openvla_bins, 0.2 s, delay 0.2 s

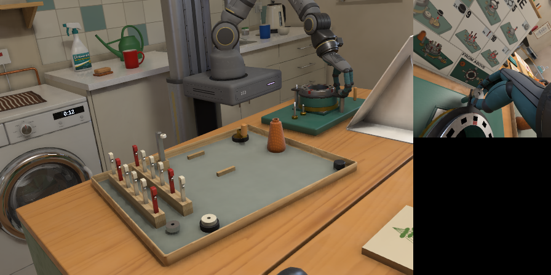R 403 -140 1116, 10 92 38, 34 33 -88, 18, tips 14 24 104, 18 56 106, 4 53 104. Base. Camera 1264, -9 -93 -36

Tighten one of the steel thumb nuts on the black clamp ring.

129 128 128 136 205 158 9 128 128 128 128 127 127 128 129 128 128 128 128
